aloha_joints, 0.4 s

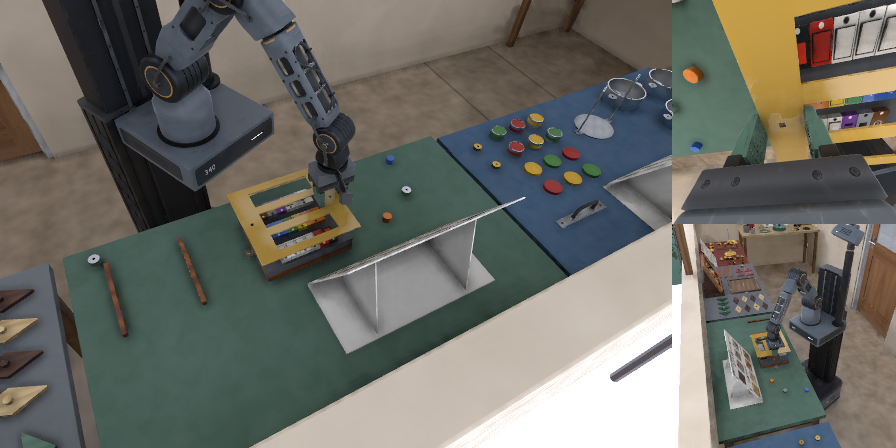R joints -9 31 114 1 35 34, 471 68 120, 0 1 -100, -42 -91 -1, 47. Torso joints 568. Base. Camera 878 -543 919, -33 53 -78, 80 59 6
[-0.160, 0.541, 1.985, 0.010, 0.614, 0.590, 0.50, 0.568, 0.000, 0.000, 0.000]

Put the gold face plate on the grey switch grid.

[-0.181, 0.616, 1.971, 0.008, 0.554, 0.612, 0.37, 0.568, 0.000, 0.000, 0.000]
